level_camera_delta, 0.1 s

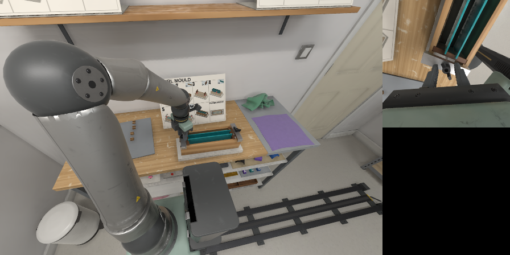R -44 535 427, 0 100 0, 61 0 -80, 35. Base. Head -100 48. Camera 1526, 0 74 67, 100 0 0

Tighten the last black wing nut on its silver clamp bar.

R499500500500500500493
